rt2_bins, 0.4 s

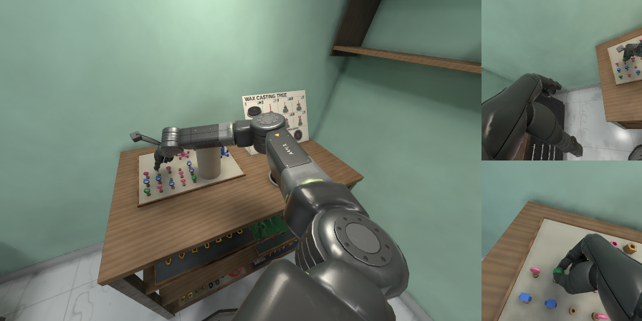R 666 -230 59, 17 39 -91, 86 -50 -5, 0, tips 15 41 124, 17 52 125, 6 44 72, -10 40 64, -21 39 58. L 367 50 510, 0 1 -100, -100 0 0, 96, tips 15 12 123, 21 -106 124, 4 -106 125, -13 -107 122, -28 -104 102. Head -49 37. Camera 97 -67 530, 47 -60 -64, -75 -66 6

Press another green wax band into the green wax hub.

0 128 128 133 128 128 128 255 128 129 128 128 127 128 128 128 126 128 128 124 128 128 126 128 128 128 128 128 128 0 128 128 128 128 128 128 128 128 128 128 128 128 128 128 128 128 128
